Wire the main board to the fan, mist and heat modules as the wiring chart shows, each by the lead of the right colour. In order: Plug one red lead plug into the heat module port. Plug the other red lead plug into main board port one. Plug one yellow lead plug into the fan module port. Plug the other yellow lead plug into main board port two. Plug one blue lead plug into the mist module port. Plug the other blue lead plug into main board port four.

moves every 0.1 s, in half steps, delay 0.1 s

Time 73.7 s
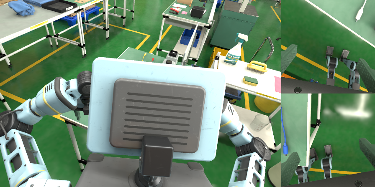C542 R573670382500600500600500495110e628647339 L460657374500600500600500495110e396636346

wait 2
B500501499
B499502498
B499504497
B499505497
B499506496
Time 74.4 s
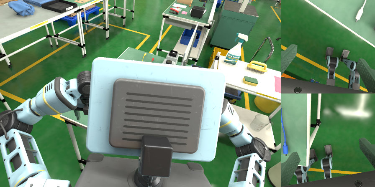C542 R573670381500600500600500494110e628647338 L459657374500600500600500494110e396636347

B499507495
B498508494
B498509493
B498510492
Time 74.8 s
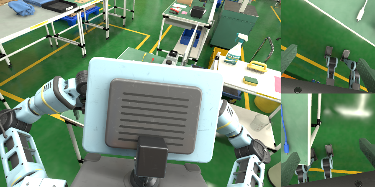C542 R571670380500600500600500493110e626647335 L458657375500600500600500492110e394636348

B498511492
B497512491
B497514490
B497515489
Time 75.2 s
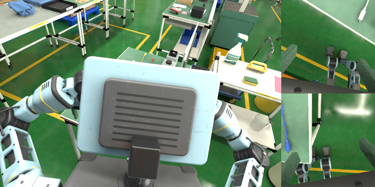C542 R570670378500600500600500490110e623647333 L456657375500600500600500490110e392636350

B497516488
B497517487
B496518487
B496519486
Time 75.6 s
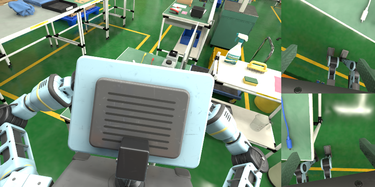C542 R567670374500600500599500486110e618647326 L453657377500600500599500486110e387636354

B496520485
B496521484
B496522484
B496523483
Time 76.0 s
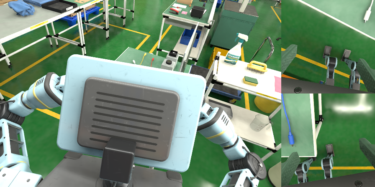C542 R564670371500600500598500482110e613647322 L450657378500600500598500482110e384636358

B495524482
B495525481
B495525481
B495526481
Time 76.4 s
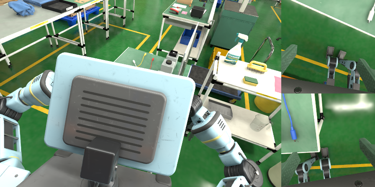C542 R559670367500600500597500477110e606647315 L446657379500600500597500477110e379636363

B494528480
B494529479
B494529478
B495530477
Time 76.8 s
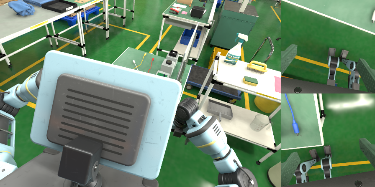C542 R552670361500600500596500471110e595647305 L441657382500600500595500470110e372636371

B494531477
B494532477
B494533476
B494533475
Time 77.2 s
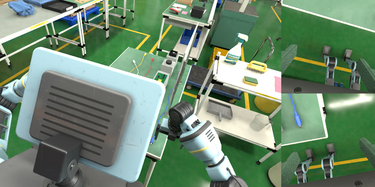C542 R547670357500600500594500465110e587647300 L437657384500600500593500464110e368636377

B493533475
B493534474
B493535474
B493536473
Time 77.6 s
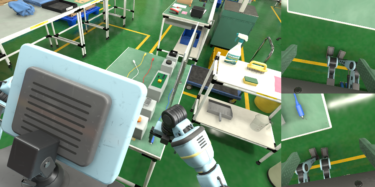C542 R540670352500600500591500458110e575647292 L432657388500600500590500457110e363636386

B494537473
B494537473
B493537473
B492538472
